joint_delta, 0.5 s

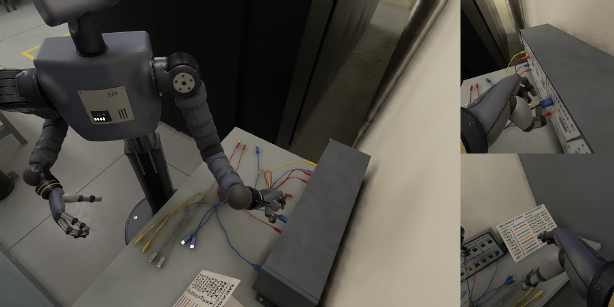R joints -43 8 9 138 74 -43 -2, 315 -116 242, 22 86 -46, 97 -14 20, 96, tips 15 -12 123, 21 106 124, 4 106 125, -13 107 122, -28 104 102. L joints 7 12 10 109 -39 -112 114, 414 482 190, 34 35 -87, 69 -72 -2, 15, tips 17 -26 106, 17 -68 108, 7 -44 74, -10 -40 66, -21 -39 59. Torso joints 881. Base. Camera 749 209 979, -62 16 -77, 22 98 3

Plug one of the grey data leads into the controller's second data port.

R501499498499498500499500t500500500i500500500m500500500r500500500l500500500 L418408482636402476462501t499500500i500500500m500500500r500500500l500500500 T501 B500500500
